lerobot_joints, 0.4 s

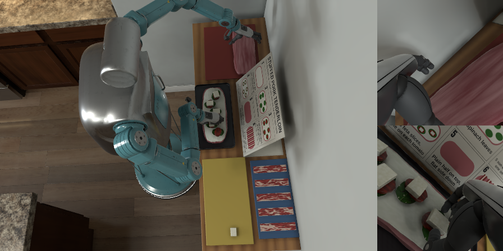R joints 37 17 -87 106 -2 -93 92, 338 -19 894, 0 0 -100, 100 -9 0, 21, tips 17 22 107, 17 72 108, 6 44 68. L joints 78 48 -117 59 93 -17 12, 578 408 931, 0 0 -100, -99 10 0, 96, tips 15 32 111, 21 -125 112, 4 -125 113. Torso joints 452. Base. Camera 288 -636 2367, -4 39 -92, 99 -11 -9
{"right_j1.pos": 36.9, "right_j2.pos": 17.1, "right_j3.pos": -87.5, "right_j4.pos": 106.4, "right_j5.pos": -1.7, "right_j6.pos": -92.5, "right_j7.pos": 91.6, "right_grip.pos": 22, "right_thumb_x.pos": 16.6, "right_thumb_y.pos": 21.7, "right_thumb_z.pos": 106.9, "right_index_x.pos": 16.5, "right_index_y.pos": 72.1, "right_index_z.pos": 108.2, "right_middle_x.pos": 6.5, "right_middle_y.pos": 43.8, "right_middle_z.pos": 67.5, "left_j1.pos": 78.4, "left_j2.pos": 47.5, "left_j3.pos": -116.7, "left_j4.pos": 59.2, "left_j5.pos": 93.1, "left_j6.pos": -17.0, "left_j7.pos": 11.8, "left_grip.pos": 100, "left_thumb_x.pos": 15.2, "left_thumb_y.pos": 31.6, "left_thumb_z.pos": 111.2, "left_index_x.pos": 21.3, "left_index_y.pos": -124.8, "left_index_z.pos": 112.0, "left_middle_x.pos": 3.9, "left_middle_y.pos": -124.8, "left_middle_z.pos": 112.9, "t1.pos": 452.0, "forward.pos": 0.0, "left.pos": 0.0, "turn_left.pos": 0.0}

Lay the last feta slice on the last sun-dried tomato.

{"right_j1.pos": 37.0, "right_j2.pos": 17.1, "right_j3.pos": -87.3, "right_j4.pos": 106.9, "right_j5.pos": -1.6, "right_j6.pos": -93.0, "right_j7.pos": 91.4, "right_grip.pos": 23, "right_thumb_x.pos": 16.4, "right_thumb_y.pos": 21.3, "right_thumb_z.pos": 106.8, "right_index_x.pos": 16.5, "right_index_y.pos": 72.4, "right_index_z.pos": 107.2, "right_middle_x.pos": 6.5, "right_middle_y.pos": 43.8, "right_middle_z.pos": 74.1, "left_j1.pos": 78.4, "left_j2.pos": 47.5, "left_j3.pos": -116.7, "left_j4.pos": 59.2, "left_j5.pos": 93.1, "left_j6.pos": -17.0, "left_j7.pos": 11.8, "left_grip.pos": 100, "left_thumb_x.pos": 14.5, "left_thumb_y.pos": 32.4, "left_thumb_z.pos": 110.5, "left_index_x.pos": 21.3, "left_index_y.pos": -124.8, "left_index_z.pos": 112.0, "left_middle_x.pos": 4.0, "left_middle_y.pos": -124.8, "left_middle_z.pos": 112.9, "t1.pos": 452.0, "forward.pos": -0.1, "left.pos": -0.2, "turn_left.pos": 0.0}
